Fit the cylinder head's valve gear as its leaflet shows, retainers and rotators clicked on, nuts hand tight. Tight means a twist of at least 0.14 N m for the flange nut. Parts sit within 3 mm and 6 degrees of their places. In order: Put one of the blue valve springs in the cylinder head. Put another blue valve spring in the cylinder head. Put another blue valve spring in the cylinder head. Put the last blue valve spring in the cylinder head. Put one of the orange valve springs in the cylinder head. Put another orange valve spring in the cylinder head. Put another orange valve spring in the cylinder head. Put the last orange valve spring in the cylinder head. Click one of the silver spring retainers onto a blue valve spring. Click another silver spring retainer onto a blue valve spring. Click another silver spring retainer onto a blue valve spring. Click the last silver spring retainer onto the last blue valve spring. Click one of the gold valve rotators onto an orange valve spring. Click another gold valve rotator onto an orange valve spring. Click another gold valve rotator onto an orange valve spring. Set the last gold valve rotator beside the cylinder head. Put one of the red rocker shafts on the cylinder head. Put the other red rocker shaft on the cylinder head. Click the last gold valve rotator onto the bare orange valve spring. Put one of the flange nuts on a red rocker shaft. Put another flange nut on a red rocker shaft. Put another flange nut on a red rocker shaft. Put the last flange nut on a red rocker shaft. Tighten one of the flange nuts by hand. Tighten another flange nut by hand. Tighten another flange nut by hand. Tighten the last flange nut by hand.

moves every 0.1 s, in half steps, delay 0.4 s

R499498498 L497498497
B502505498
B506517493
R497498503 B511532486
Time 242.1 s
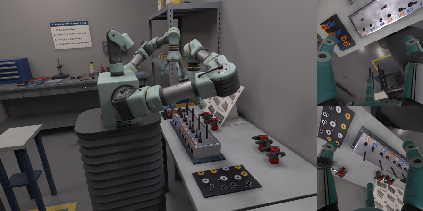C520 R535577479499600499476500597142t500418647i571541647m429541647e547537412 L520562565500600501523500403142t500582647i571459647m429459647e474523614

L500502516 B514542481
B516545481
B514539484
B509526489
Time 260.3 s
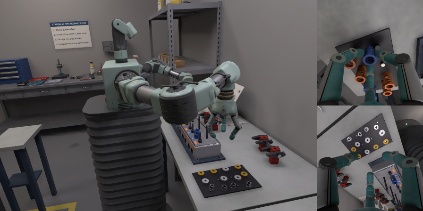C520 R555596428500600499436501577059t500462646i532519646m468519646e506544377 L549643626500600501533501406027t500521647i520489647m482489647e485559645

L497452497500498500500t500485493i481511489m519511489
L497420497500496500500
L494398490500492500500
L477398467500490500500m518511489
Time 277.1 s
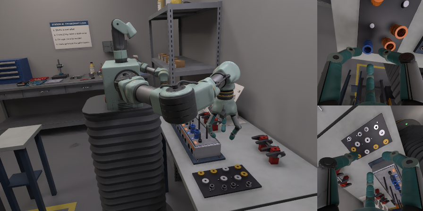C520 R555596428500600499436501577059t500462646i532519646m468519646e507544377 L504632630500600500576500435041t500529647i525486647m476486646e440553655

hold
L500496497
hold
hold
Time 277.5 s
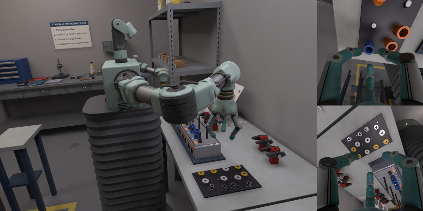C520 R555596428500600499436501577059t500462646i532519646m468519646e507544377 L504632630500600501576500434041t500529647i525486647m476486646e440553655

hold
L497518503t500499499i498501499
L495538504t500499500i499501500
L495556504
L498556501t500497500i497502500m503502500
L498540501t500495500i495503500m508505500
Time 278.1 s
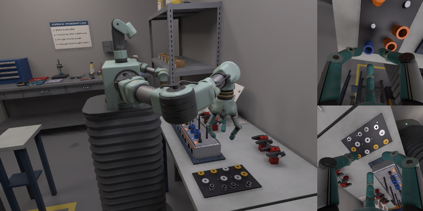C520 R555596428500600499436501577059t500462646i532519646m468519646e507544377 L504632630501600501576500434041t500528647i525486647m476486646e440553655

L498520501500500500500t500495500m505503500
Lt500495500i495503500m504502500
Lt500495500i496502500m503502500
Lt500494498i492504497m508504497
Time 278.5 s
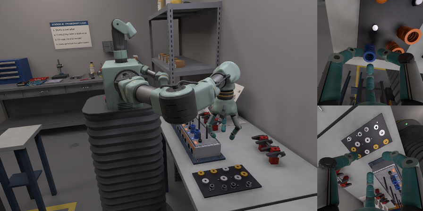C520 R555596428500600499436501577059t500462646i532519646m468519646e507544377 L504642631500600501575500434034t500525647i522488647m478488646e443555655

Lt500489495i485508492m515508493
Li485509491m515508492
L497494500t500493496i489507494m511507494
L497474500m511506495
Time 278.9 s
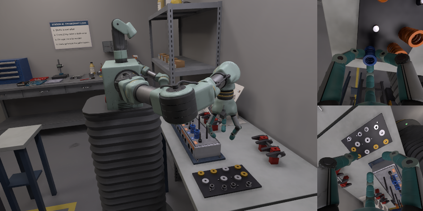C520 R555596428500600499436501577059t500462646i532519646m468519646e507544377 L504643631500600501576500435025t500521647i518490647m482490647e443555655

L499448498500502500500i489506495
L500414494500504500500t500490496i487506494m513506494
L504392483500506500500t500489496i486507493m514507493
L517398452500508500500t500487495i483509491m517509491
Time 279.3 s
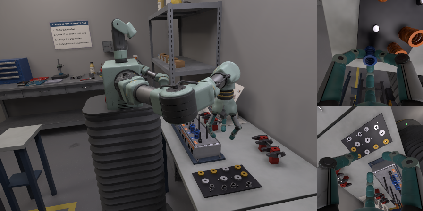C520 R555596428500600499436501577059t500462646i532519646m468519646e507544377 L504642631500600501576500435024t500520646i517491646m483491646e443555655

L528422419500508500500t500486493i482510489m519510489e564488501
L541444393501508502500t500485493i480511488m520511488
L547452385501506502500t500486493i481511489m519510489
L550456382498506501500
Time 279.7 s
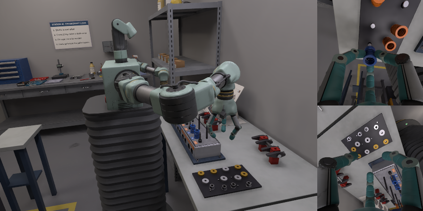C520 R555596428500600499436501577059t500462646i532519646m468519646e507544377 L505626628501600501574500432023t500520646i517490646m483491646e441552655

L550458385498506501500
Re501500502 L547460385500508500500e632484462
L544462382500508500500
L539468378500508500500
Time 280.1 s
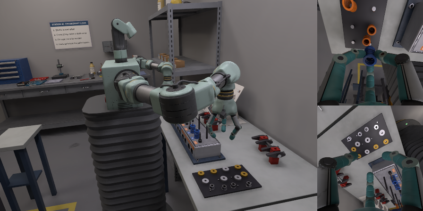C520 R555596428500600499436501577059t500462646i532519646m468519646e507544377 L513617608500600501570501429023t500519646i517491646m483491646e460551654

L536472375499506498500
L532482374499506498500
L528492377497506500500
L522498398498506501500
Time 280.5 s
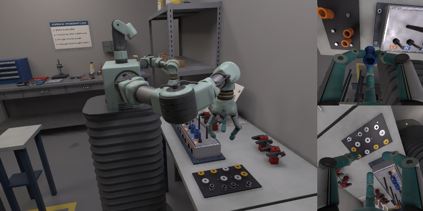C520 R555596428500600499436501577059t500462646i532519646m468519646e506544377 L522610587500600501567501426023t500519646i517491646m483490646e483548646

L516500426
L508500460
L503498485499502498500
Lt500489495i484509492m516509491
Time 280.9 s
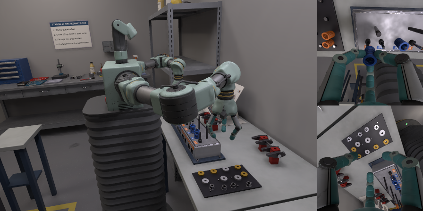C520 R555596428500600499436501577059t500462646i532519646m468519646e506544377 L528608565500600501564501423023t500519646i517491646m483491646e504548632

Lt500492496i487507493m513507493
hold
Lt500491496
Lt500490496m514507493
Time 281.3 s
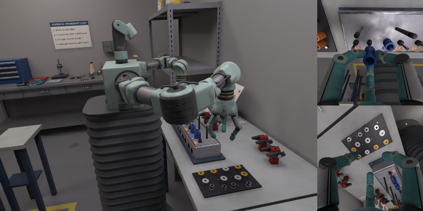C520 R555596428500600499436500577059t500462646i532519646m468519646e506544377 L529609560500600501563501422023t500519646i517490646m483491646e509548627

L497498503t500489495i486508492m515507492
hold
hold
L497518503i485508492m515508492
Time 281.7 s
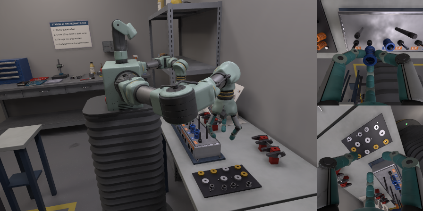C520 R555596428500600499436500577059t500462646i532519646m468519646e506544377 L530609560500600501563501422023t500520646i517491646m483491646e509548627

L497540503
L497566503
L498574501
L497566503
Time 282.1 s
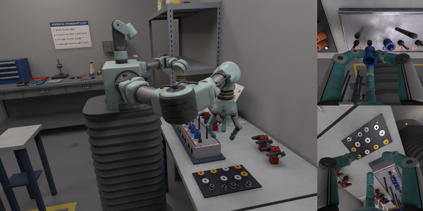C520 R555596428500600499436500577059t500462646i532519646m468519646e506544377 L529609560500600501563500422023t500520646i517491646m483491646e509549628

L497548503t500491496i488506494m512506494
L497526503t500497499i496502498m504502498
L497510503t500501500i501500500m499500500
Lt500502500i502499500m498499500
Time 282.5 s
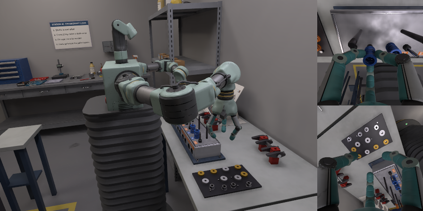C520 R555596428500600499436500577059t500462646i532519646m468519646e506544377 L530622560500600501563501422023t500520646i517491646m483491646e509557627

Lt500503500i502499500m497499500
Lt500504500i503498500m497498500
Lt500506500i504497500m495497500
Lt500504501m496497501
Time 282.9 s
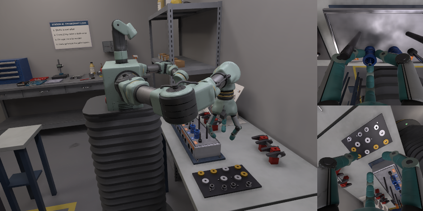C520 R555596428500600499436500577059t500462646i532519646m468519646e506544377 L529625561500600501563501422027t500522646i519490646m482490646e508559628

L498494501m497498501
L498480501i502499501
L498460504t500501500m499499500
L492432515500496500500i501499500
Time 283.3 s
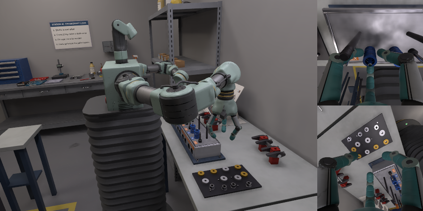C520 R555596428500600499436500577059t500462646i532519646m468519646e506544377 L529625561500600501563501422037t500527646i523487646m477487646e508559628

L487418532500490500500
L480430564500482500500
L475460592500476500500
L472492613500472500500
